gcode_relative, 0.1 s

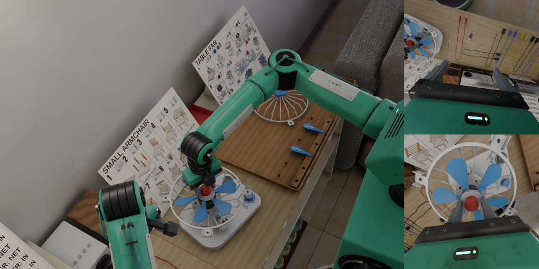R 573 21 206, -1 0 -100, -45 -89 1, 44. L 537 335 428, 0 0 -100, 0 100 0, 110. Base. Camera 140 598 1322, 37 -53 -76, -87 -47 -10

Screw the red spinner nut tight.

T1 G91 G1 X0.0 Y0.0 Z0.0 A-0.2 B0.0 C11.0 S43.7
